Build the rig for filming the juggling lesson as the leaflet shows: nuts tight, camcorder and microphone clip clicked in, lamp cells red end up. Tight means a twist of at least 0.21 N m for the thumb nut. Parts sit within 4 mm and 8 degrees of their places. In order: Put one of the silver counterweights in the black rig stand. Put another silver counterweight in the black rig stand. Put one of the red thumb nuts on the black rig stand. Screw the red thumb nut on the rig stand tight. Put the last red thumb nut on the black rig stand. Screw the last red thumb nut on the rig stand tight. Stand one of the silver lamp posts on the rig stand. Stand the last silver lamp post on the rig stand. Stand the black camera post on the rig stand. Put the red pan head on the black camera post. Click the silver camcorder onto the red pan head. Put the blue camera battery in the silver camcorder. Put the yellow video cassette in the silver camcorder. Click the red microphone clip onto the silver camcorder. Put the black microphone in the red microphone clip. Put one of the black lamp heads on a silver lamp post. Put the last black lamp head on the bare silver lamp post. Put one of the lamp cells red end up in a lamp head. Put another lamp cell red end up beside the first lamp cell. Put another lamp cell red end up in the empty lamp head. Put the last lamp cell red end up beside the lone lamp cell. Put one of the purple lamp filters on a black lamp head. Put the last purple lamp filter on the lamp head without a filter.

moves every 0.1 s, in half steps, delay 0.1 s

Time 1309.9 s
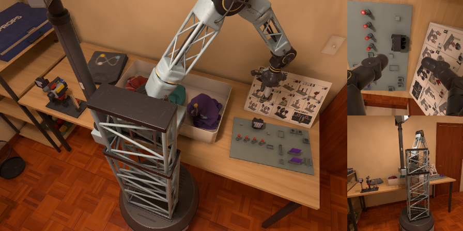C553 R625727458499600503524497597056t500460676i530624657m500538678r470625657e540579431

R518636486
R497628496
R494606499
R496586505
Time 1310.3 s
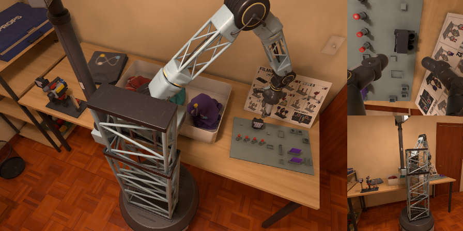C553 R629753453499600503524497597056t500460676i530624657m500538678r470625657e558592432

R497562505
R498542504
R500522500
hold
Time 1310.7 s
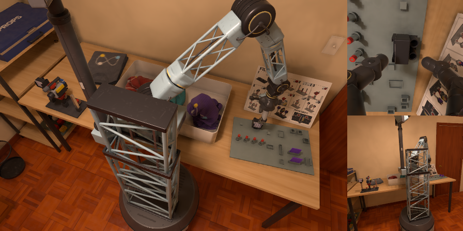C553 R629765453500600503524497597056t500460676i530624657m500539678r470625657e566600434

hold
hold
R499500502
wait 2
R499500502
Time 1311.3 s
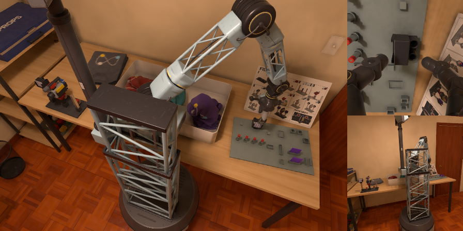C553 R629765454500600503524497597056t500460676i530624657m500539678r470625657e567600434

hold
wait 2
R504510500500498500500
R506520501
R506528501
